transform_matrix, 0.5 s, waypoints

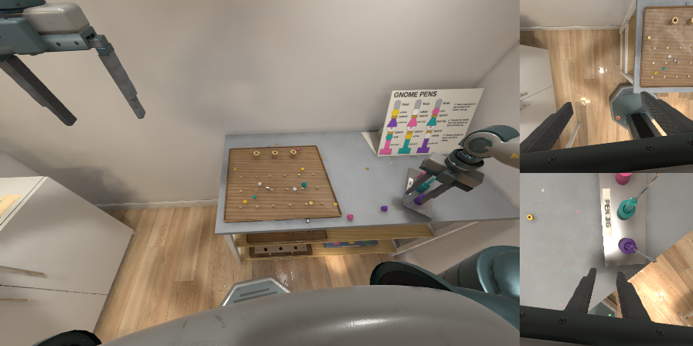R 348 -641 908, 0 0 -100, -84 -55 0, 38. L 503 249 1249, 0 0 -100, 0 -100 0, 128. Base. Camera 127 -15 1459, 61 -11 -79, -18 -98 0
right matrix: 0.545 -0.838 -0.002 0.348 -0.838 -0.545 -0.004 -0.641 0.003 0.004 -1.000 0.908; gripper: 0.038
left matrix: 1.000 0.000 -0.002 0.503 0.000 -1.000 0.002 0.249 -0.002 -0.002 -1.000 1.249; gripper: 0.128
base: 0.000 0.000 0.000

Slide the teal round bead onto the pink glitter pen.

right matrix: 0.552 -0.834 -0.002 0.381 -0.834 -0.552 0.000 -0.506 -0.001 0.002 -1.000 0.898
left matrix: 1.000 0.000 -0.001 0.503 0.000 -1.000 0.001 0.249 -0.001 -0.001 -1.000 1.249
